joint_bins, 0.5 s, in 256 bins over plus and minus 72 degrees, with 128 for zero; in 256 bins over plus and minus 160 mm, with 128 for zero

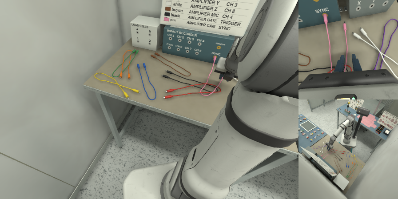R joints 38 -1 125 1 26 -1, 431 -292 51, 40 -31 -86, -62 -79 0, 22. Torso joints 307. Base. Head -10 49. Camera 0 136 475, 64 -11 -76, -17 -98 0

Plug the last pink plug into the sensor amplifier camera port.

127 141 105 126 138 132 51 128 128 128 128 128 128
